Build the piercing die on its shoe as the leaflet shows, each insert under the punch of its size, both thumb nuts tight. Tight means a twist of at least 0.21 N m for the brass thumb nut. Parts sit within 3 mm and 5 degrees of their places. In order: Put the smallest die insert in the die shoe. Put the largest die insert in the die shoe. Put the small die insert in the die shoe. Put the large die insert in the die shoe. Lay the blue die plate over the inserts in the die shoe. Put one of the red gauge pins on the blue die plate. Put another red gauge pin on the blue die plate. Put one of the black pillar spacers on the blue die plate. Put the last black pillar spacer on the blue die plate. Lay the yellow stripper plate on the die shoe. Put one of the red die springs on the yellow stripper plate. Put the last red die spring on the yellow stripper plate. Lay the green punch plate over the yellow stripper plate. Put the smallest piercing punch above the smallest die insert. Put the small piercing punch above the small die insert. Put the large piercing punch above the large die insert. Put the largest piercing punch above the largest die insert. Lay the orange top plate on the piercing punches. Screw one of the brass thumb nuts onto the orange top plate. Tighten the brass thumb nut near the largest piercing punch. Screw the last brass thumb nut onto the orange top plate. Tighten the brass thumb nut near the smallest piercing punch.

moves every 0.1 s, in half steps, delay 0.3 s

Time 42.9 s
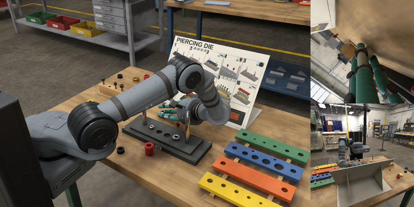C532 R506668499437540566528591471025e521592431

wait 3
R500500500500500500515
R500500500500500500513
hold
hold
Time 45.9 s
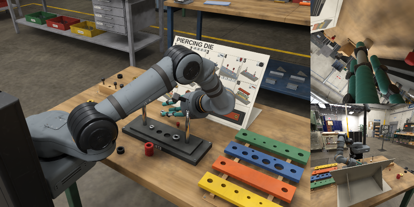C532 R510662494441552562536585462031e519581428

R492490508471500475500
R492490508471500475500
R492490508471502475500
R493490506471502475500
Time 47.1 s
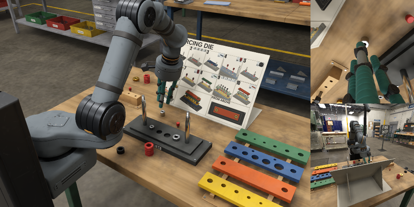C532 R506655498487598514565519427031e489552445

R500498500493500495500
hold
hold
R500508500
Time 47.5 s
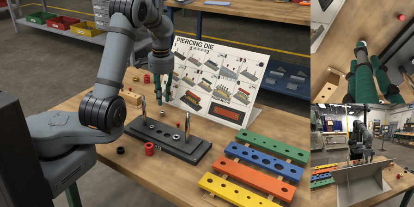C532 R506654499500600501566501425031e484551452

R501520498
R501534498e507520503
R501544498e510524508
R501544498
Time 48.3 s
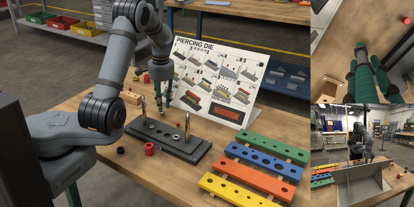C532 R506663499500600499566499425031e485556455

R500502500
hold
R500500500500500500482
hold
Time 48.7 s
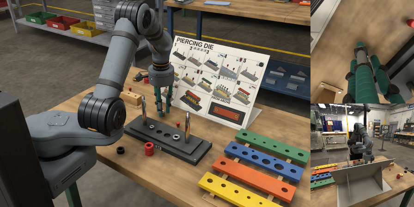C532 R506668499500600500566500425031e486558456

hold
hold
hold
hold
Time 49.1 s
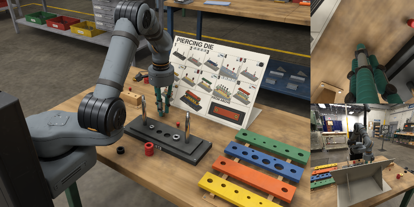C532 R506668499500600500566500425021e486558456

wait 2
R500488500
R500474496500502500500
R498460484500510500500
R496454468500520500500
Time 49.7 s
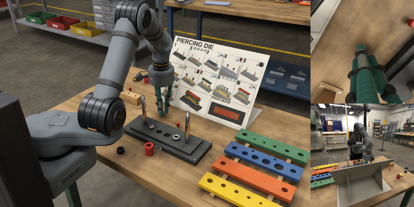C532 R506668499500600500566500425020e486558456

R496464453500528500500
R494480441499534502500
R494490437499538502500
R493492439499538502500
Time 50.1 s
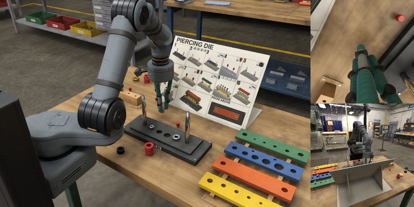C532 R505660495501600500560500420020e484553451

R493492439499538502500
R493492439499538502500
R494492437499536502500
R495492439497536501500
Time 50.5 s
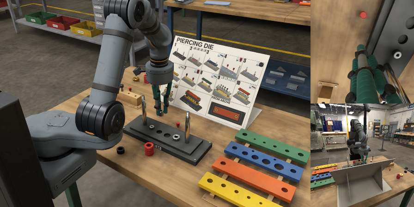C532 R504657482500600500536500407020e482548439

R495496444497534501500
R496502453500528500500
R496512468500520500500
R498518484
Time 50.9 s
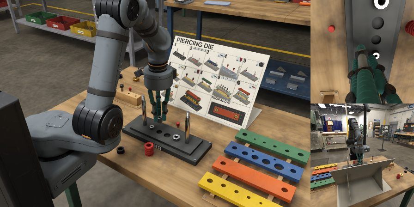C532 R503655469500600500508500400020e479544429

R500514496497504501500
hold
R500500500500500500500
hold
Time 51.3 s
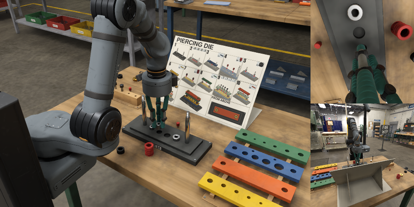C532 R502657461500600500493500400020e479543425

hold
R501502498
R503506499
R503510499
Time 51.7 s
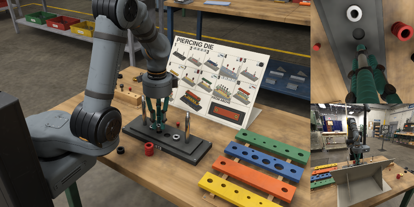C532 R502658461500600500492500400020e479543425

R500512500
R500512500
R500510500
R500510500
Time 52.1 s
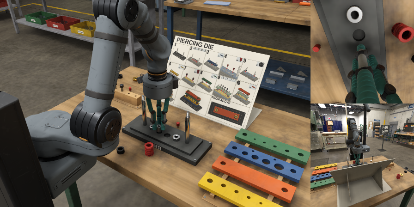C532 R502659461500600500492500400020e480544426

R500510500
R500510500
R500510500
R500500500
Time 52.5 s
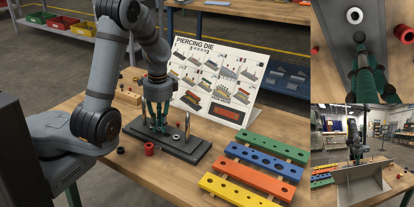C532 R502661461500600500492500400020e481545427

hold
hold
hold
hold
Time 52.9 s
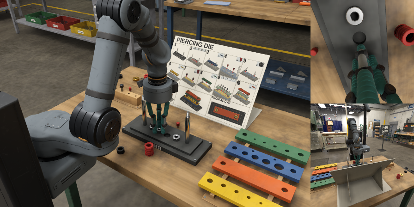C532 R502663461500600500492500400020e481545428

hold
R500500500500500500514
R500500500500500500507
hold
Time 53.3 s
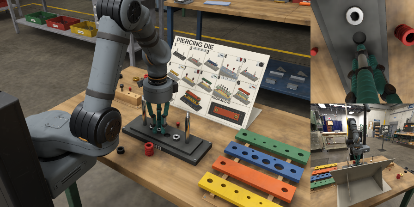C532 R502663461500600500492500400020e481545428

hold
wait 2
R500486500
R496472498
R482468492500498500500
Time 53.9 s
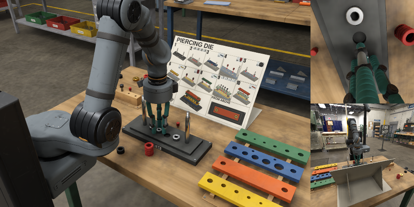C532 R502663461500600500492500400027e481545428

R463470485500494500507
R435482473500490500500
R410494467500488500500
R395498482500486500500
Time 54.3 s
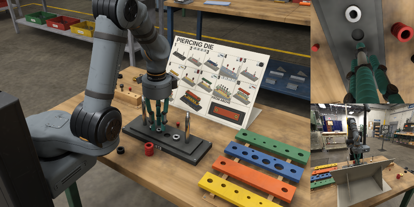C532 R500658460500600500493500400027e478543424

R391498507499484502500
R396498537498482504500e473502517
R404498560498480504500
R411498574500482504500
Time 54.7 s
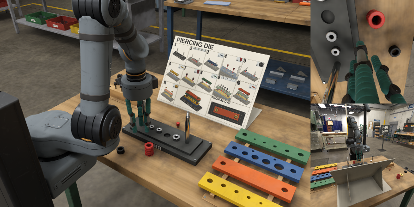C532 R483655455501600501502501400034e469539416

R420498584501484503500
R429498583499484502500
R435496573501484503500
R453496552501490503500
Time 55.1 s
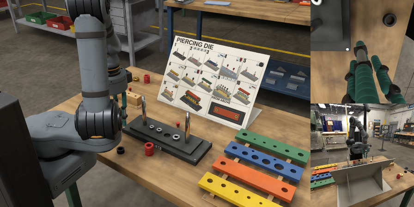C532 R463655466501600500515500401034e463540424

R472498532501494503500
R489500515
R498500506
hold
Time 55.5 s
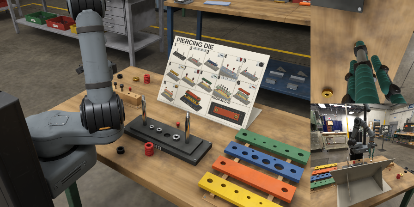C532 R449654482501600500525499403034e459542438

hold
R501510498
R501520498
R503532499
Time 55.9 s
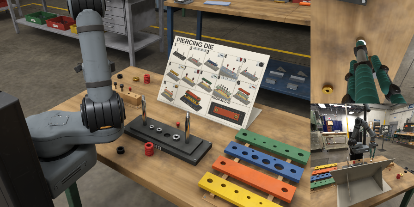C532 R448654484500600500527500404034e459542439

R504542500
R504544500
R503538499
R501528498
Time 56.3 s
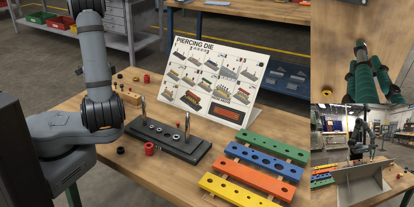C532 R448658483500600500527500404034e458543442

R500520500
R499512502
R500504500
hold
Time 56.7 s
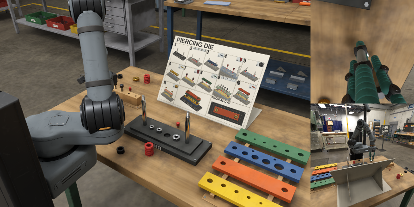C532 R449666483500600500527500404034e457547447

R500498500500500500481
R500500500
hold
hold
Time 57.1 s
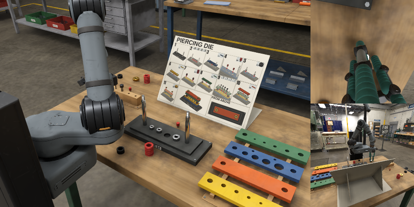C532 R449668483500600500527500404034e457547448

hold
hold
hold
hold
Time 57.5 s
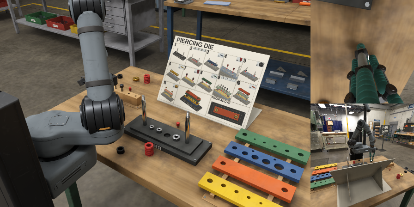C532 R449668483500600500527500404023e457547448

R500488500
R504474495
R523464481500498500500
R542462466
R557464450500498500500
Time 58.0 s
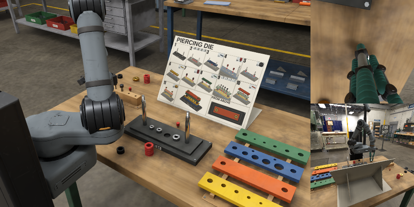C532 R449666483500600500527500404023e457547447

R565466442
R571468443499496497500
R575472444
R581480451498496499500
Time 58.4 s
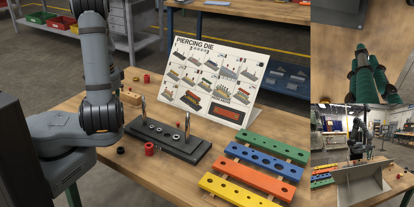C532 R458658475499600501528501404023e462542436

R585486457498496499500
R592492466
R596496472499498497500
R595504479499496497500
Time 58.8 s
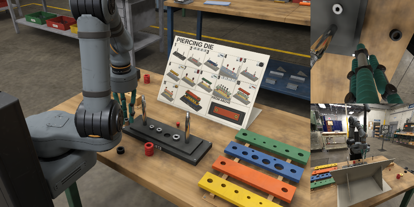C532 R475653463499600501531501405023e467539421

R597510486
R593514491500496496500
R582516491
R552520494
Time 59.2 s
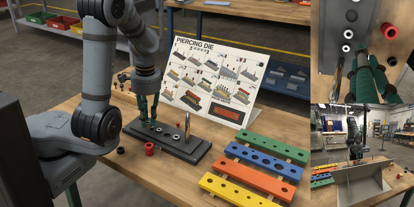C532 R494652457498600501533501406023e472540418

R525524497
R508516501
hold
hold
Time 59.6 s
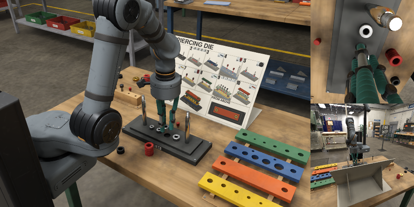C532 R509656456499600501534501406023e481543421

hold
R499504502
R499506502
R500508500
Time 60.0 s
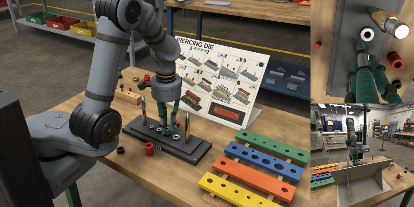C532 R509658456500600501534500406023e482543422

R500510500
R500512500
R500512500
R500510500
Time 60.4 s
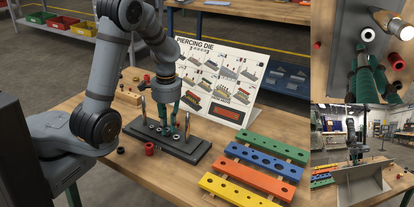C532 R509659456500600501534500406023e482544422

R500510500
R500510500
R500510500
R500506500
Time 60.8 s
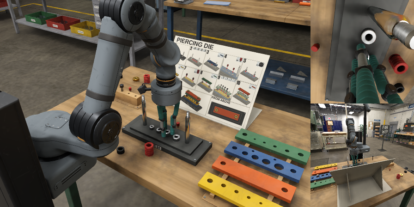C532 R509662456500600501534500406023e483545424

R500500500
hold
hold
hold
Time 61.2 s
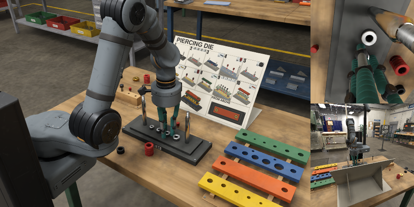C532 R509663456500600501534501406023e484545425

hold
hold
R500500500500500500515
R500500500500500500507
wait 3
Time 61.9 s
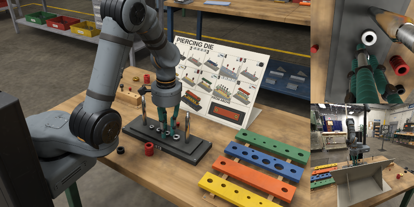C532 R509663456500600501534500406024e484545424

hold
R500488500
R502474501
R514466508500502500500
R530468517499506502540
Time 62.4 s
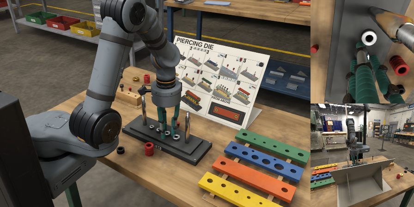C532 R509663456500600501534500406030e484545424

R555482534497512501540
R579496545498518499540
R595500548500522500540
R600500537500524500540
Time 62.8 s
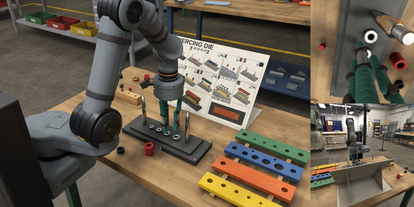C532 R512656458500600501532501405032e483544423

R602498510501530498540
R605496483499534497535
R597496454499536497500
R586496434502536496500
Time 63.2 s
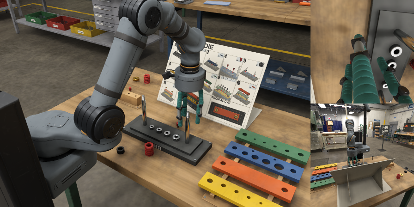C532 R531655467498600500517500402064e495550433

R576494421502534496500
R570492414501534498500
R568494413501534498500
R568496413499534497500
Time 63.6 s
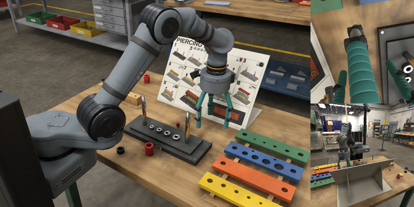C532 R551655459499600499491499400099e506556431

R568496413498534499500
R567494415498532499500e541538458
R563496420499530497500
R555496430501526498500
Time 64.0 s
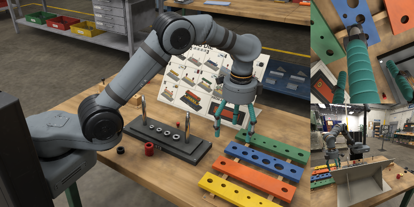C532 R566653440499600500466500406099e514560422

R540496450500520500500
R525498471498512499500
R511500489
hold
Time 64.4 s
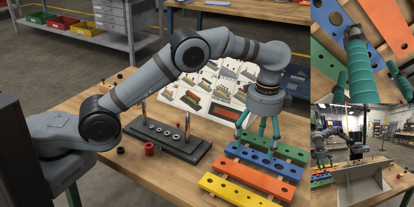C532 R580652423499600500445500416099e523568413

hold
R500500500
R500502500
R500508500
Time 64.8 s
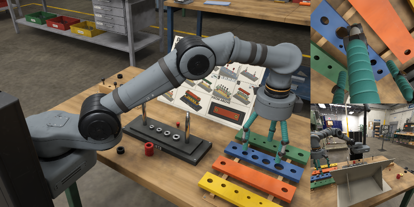C532 R583652419499600500441499419099e525571412

R501518503500502500500
R500532504
R500542504
R501542503
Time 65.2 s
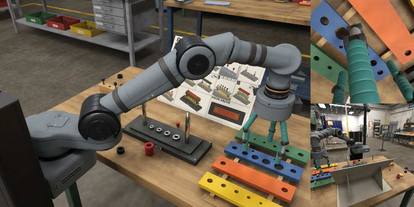C532 R583653419499600500441499419099e525571412

R502538501
R502530501
R499522502
R498512499
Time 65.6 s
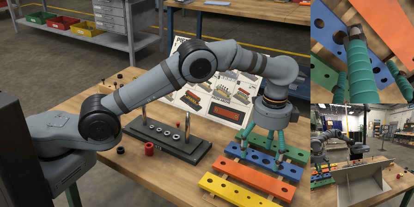C532 R583662419499600500440499420099e527573412

R500504500
hold
R499500502500500500471
hold
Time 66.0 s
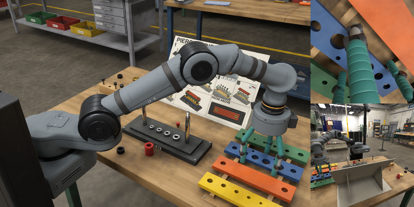C532 R583666419499600500440499420099e527575412

hold
hold
hold
hold
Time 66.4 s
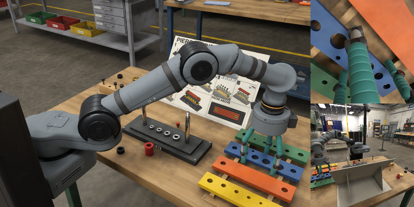C532 R583666420499600500440499420089e527575412

hold
hold
R501492498
R501482498
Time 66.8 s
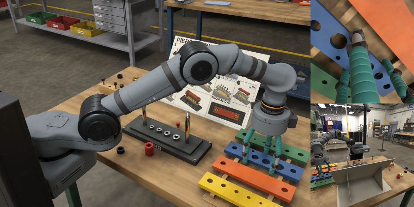C532 R583666420499600500440499420082e527575412

R500470500
R501462503
R500458500
R500464500
R500478500
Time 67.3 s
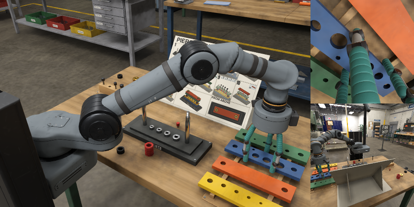C532 R583663420499600499440499420082e527574412

R498490499
hold
hold
hold
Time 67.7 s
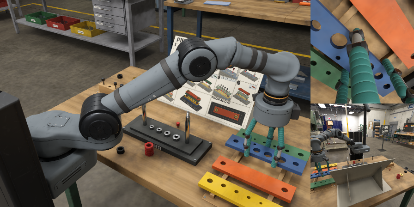C532 R583658420499600499440499420082e526573413

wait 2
R498490499
R498490499503500499500
hold
R498492499501500498500
hold
R497486501
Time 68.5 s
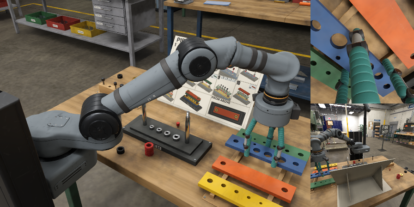C532 R583658420499600500440499420082e526572412

R497472501
R491456505
R476442516
R453436535
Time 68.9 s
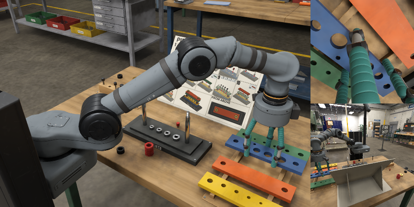C532 R583658420499600500440499420082e526572412

R431436552
R418440561e436440515
R416444563
R415444558
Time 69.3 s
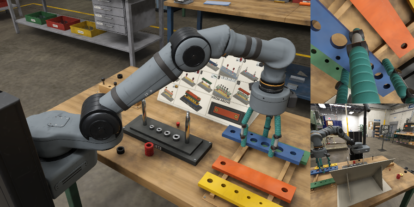C532 R579648423500600500440500420082e520564414

R413446559
R409450558
R404454554
R398462547
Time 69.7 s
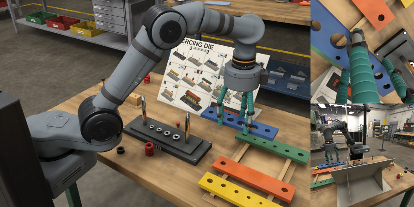C532 R561637436501600499440500420082e506552418

R394470541
R390480535
R388486530
R391492524
